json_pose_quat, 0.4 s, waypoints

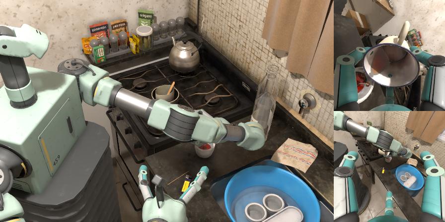R 461 -90 379, -6 94 -33, 95 -5 -31, 142, tips 0 -82 147, 71 41 147, -71 41 147. L 409 375 118, -88 32 -36, -32 15 93, 92, tips 0 57 147, 44 -24 146, -47 -25 147. Camera 591 -574 1072, -22 71 -67, 96 29 0
{"right": {"position": [0.461, -0.090, 0.379], "rotation": [0.482, -0.650, -0.493, -0.321], "gripper": 0.142, "thumb": [0.000, -0.082, 0.147], "index": [0.071, 0.041, 0.147], "middle": [-0.071, 0.041, 0.147]}, "left": {"position": [0.409, 0.375, 0.118], "rotation": [0.334, 0.461, -0.682, -0.459], "gripper": 0.092, "thumb": [0.000, 0.057, 0.147], "index": [0.044, -0.024, 0.146], "middle": [-0.047, -0.025, 0.147]}}

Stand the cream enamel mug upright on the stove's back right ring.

{"right": {"position": [0.461, -0.091, 0.379], "rotation": [0.482, -0.649, -0.493, -0.321]}, "left": {"position": [0.394, 0.424, 0.177], "rotation": [0.224, 0.604, -0.706, -0.295], "gripper": 0.077, "thumb": [-0.001, 0.031, 0.144], "index": [0.022, -0.010, 0.141], "middle": [-0.015, -0.001, 0.138]}}
